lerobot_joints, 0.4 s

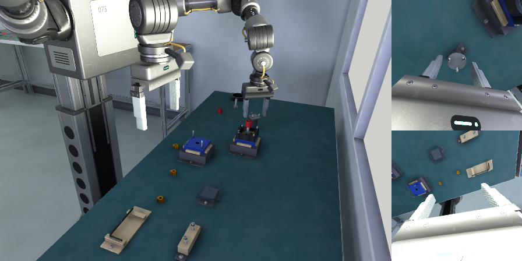R joints 117 38 -108 106 -84 20 156, 509 -287 255, 0 0 -100, 0 -100 0, 110. L joints 100 24 -125 88 -60 10 104, 568 237 65, -1 0 -100, -77 -64 0, 66. Torso joints 782. Base. Camera 864 -739 515, -44 77 -47, 86 50 1
{"right_j1.pos": 116.7, "right_j2.pos": 38.2, "right_j3.pos": -107.8, "right_j4.pos": 106.1, "right_j5.pos": -83.6, "right_j6.pos": 19.7, "right_j7.pos": 155.8, "right_grip.pos": 100, "left_j1.pos": 99.7, "left_j2.pos": 23.8, "left_j3.pos": -124.7, "left_j4.pos": 88.2, "left_j5.pos": -59.8, "left_j6.pos": 10.1, "left_j7.pos": 104.1, "left_grip.pos": 60, "t1.pos": 782.3, "forward.pos": 0.0, "left.pos": 0.0, "turn_left.pos": 0.0}

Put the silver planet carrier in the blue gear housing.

{"right_j1.pos": 116.7, "right_j2.pos": 38.1, "right_j3.pos": -107.8, "right_j4.pos": 106.1, "right_j5.pos": -83.6, "right_j6.pos": 19.8, "right_j7.pos": 155.8, "right_grip.pos": 100, "left_j1.pos": 99.3, "left_j2.pos": 23.7, "left_j3.pos": -124.7, "left_j4.pos": 87.9, "left_j5.pos": -59.5, "left_j6.pos": 9.7, "left_j7.pos": 104.0, "left_grip.pos": 60, "t1.pos": 782.3, "forward.pos": 0.0, "left.pos": 0.0, "turn_left.pos": 0.0}
